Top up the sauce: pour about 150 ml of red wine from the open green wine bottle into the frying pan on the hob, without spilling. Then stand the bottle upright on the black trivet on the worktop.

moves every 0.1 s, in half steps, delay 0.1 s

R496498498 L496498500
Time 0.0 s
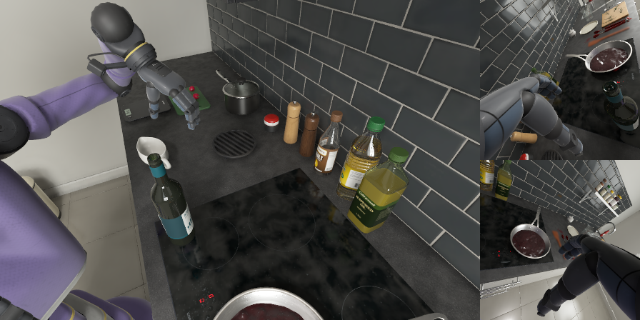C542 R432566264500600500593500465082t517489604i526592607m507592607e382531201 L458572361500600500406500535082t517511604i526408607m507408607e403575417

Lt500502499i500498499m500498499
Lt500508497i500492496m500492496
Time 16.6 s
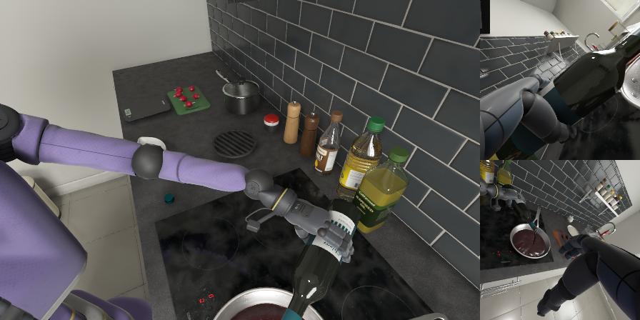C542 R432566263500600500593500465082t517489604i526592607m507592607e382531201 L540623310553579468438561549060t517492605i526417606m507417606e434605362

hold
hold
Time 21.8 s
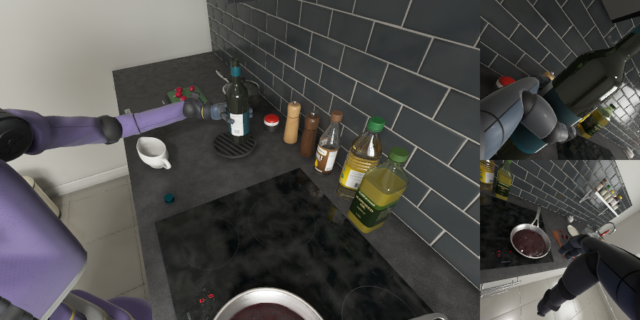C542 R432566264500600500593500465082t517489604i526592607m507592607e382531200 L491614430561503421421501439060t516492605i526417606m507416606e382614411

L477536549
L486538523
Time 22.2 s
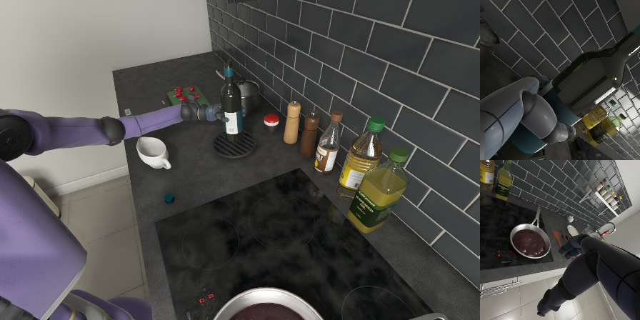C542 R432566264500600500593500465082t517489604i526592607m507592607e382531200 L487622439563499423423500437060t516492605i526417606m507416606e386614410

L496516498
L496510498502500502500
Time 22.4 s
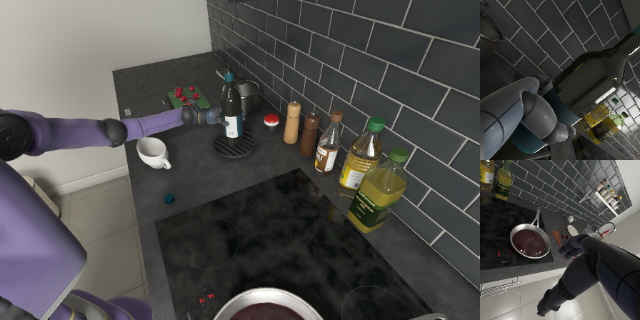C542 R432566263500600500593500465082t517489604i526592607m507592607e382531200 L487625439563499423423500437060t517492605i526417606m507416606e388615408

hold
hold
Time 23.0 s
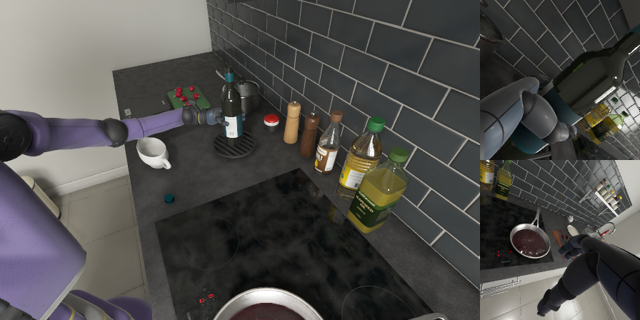C542 R431566263500600500593500464082t517489604i526592607m507592607e382531201 L487625439563500422422501437060t518492605i526417606m507417606e389615409

hold
L496508498
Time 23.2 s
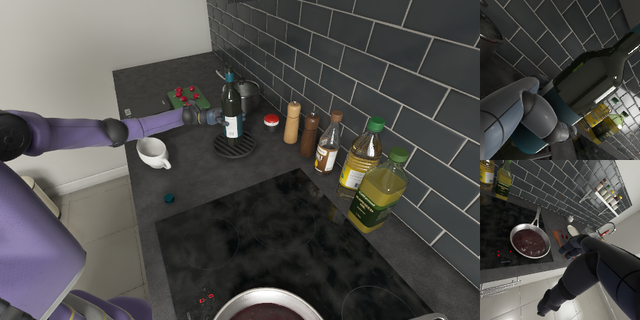C542 R432566263500600500593500464082t517489604i526592607m507592607e382531201 L487625439563500422422501437060t518492605i526417606m507417606e389615409

hold
L496510498t501468493i500523498m500513500
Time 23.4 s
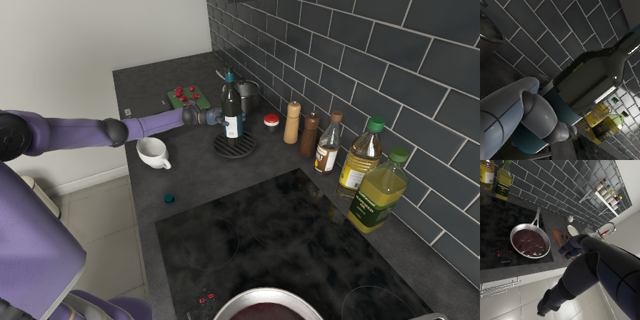C542 R432566263500600500593500465082t517489604i526592607m507592607e382531201 L487625439563500422422501437060t518492605i526417606m507417606e389615409

Lt500490499i500507500m500504500
Lt500501500i500499500m500499500
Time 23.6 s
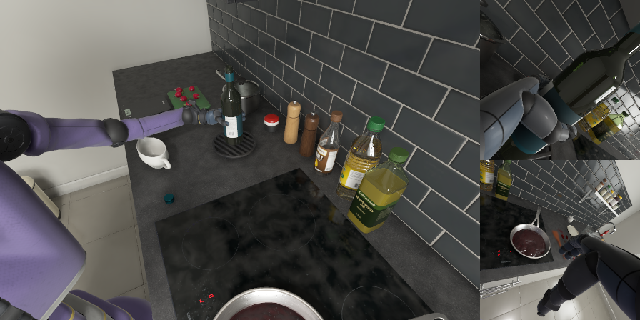C542 R432566263500600500593500465082t517489604i526592607m507592607e382531201 L487625439563500422422501437060t518492605i526417606m507417606e389615408

Lt500503500i500497500m500497500
Lt499506500i500496501m500496501
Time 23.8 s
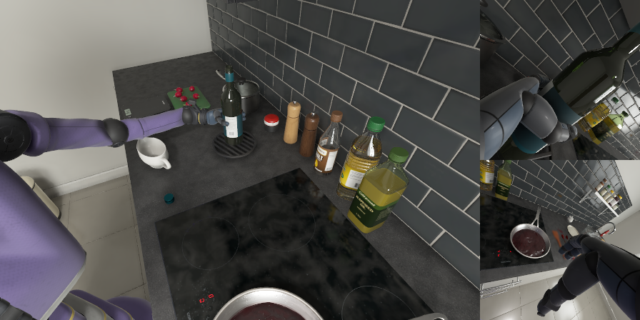C542 R432566263500600500593500465082t517489604i526592607m507592607e382531201 L487626439563500422422501437064t519494605i526414606m507414606e389615408

Lt498522497i500483494m500483494
Lt498524495m500482493
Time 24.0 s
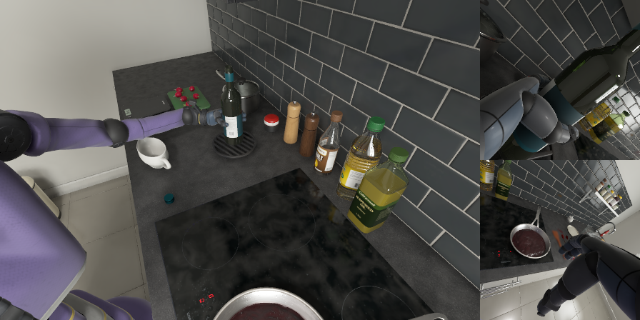C542 R432566264500600500593500465082t517489604i526592607m507592607e382531201 L487627439563500423423500437071t518498605i526411606m507411606e389615408

Lt499514496i500493497m500492496
Lt500502499i500504502m500503502
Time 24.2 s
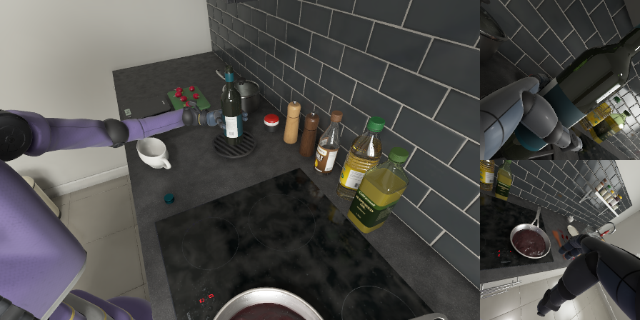C542 R432566264500600500593500465082t517489604i526592607m507592607e382531201 L487627439563500423423500437082t517513603i526400602m507400602e389615408

Lt500497501i500507504m500507504
L496496500t501499500i500503502m500503502
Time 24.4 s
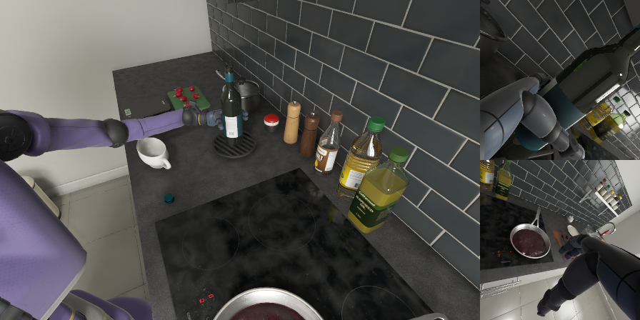C542 R432566263500600500593500465082t517489604i526592607m507592607e382531201 L487627439563500423423500437082t517517602i526400602m507400602e389615408

L492494505t500500499
L483490515t500505497i500495497m500495497
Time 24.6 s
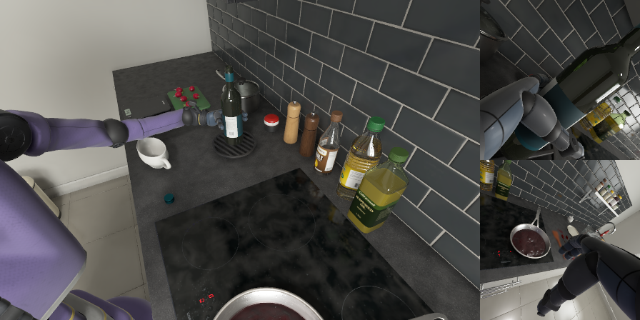C542 R432566263500600500593500465082t517489604i526592607m507592607e382531201 L487627439563500423423499437082t517515602i526404604m507404604e389615408

L472484528
L463476540t499505497i500493495m500493495
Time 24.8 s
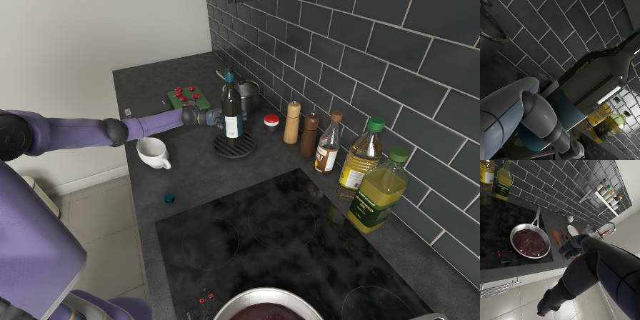C542 R432566263500600500593500465082t517489604i526592607m507592607e382531201 L485626441563500423423499437082t517517601i526401603m507401603e388613410

L454462553t499508495i500493495m500493495
L448448559
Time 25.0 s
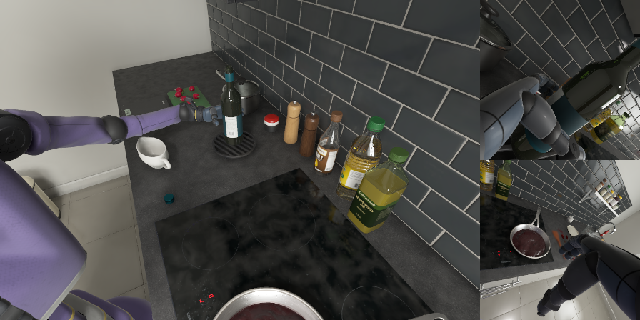C542 R432566263500600500593500465082t517489604i526592607m507592607e382531201 L482625445563500423423499437082t517519599i526398601m507398601e387612411

L448438557
L454434551
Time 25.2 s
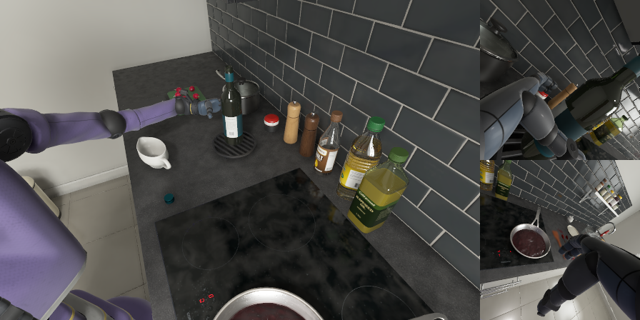C542 R432566264500600500593500465082t517489604i526592607m507592607e382531200 L476618453563500422422499437082t516525596i526394598m507394598e385606415

L465436540500500498500
L474444526
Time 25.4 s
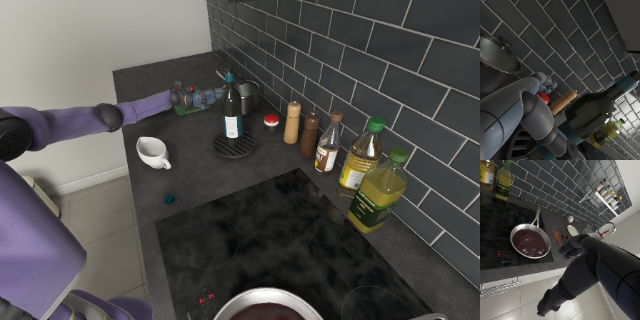C542 R432566263500600500593500465082t517489604i526592607m507592607e382531200 L471611459563500422422500437082t516526595i526393597m507393597e385602417

L481460515
L487474507
